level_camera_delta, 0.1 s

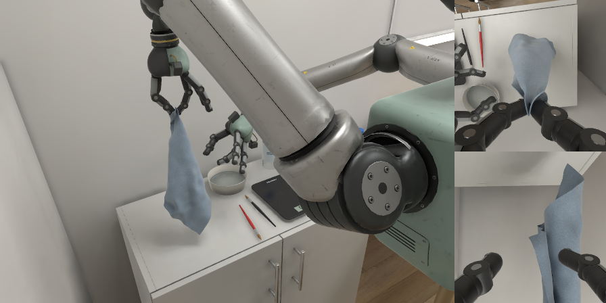R -63 486 852, -70 51 -51, 59 0 -81, 52, tips 0 -36 145, 23 102 129, 0 34 147, -23 102 129. L -141 290 745, 0 100 1, -95 1 -30, 0, tips 0 9 145, 23 -77 145, 0 -7 147, -23 -78 145. Camera 1510, -3 49 87, 100 5 0

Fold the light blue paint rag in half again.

R503500494500500500501t500500500i500500500m500500500r500500500 L500500500500512500501t500483492i500499500m500526485r500500500
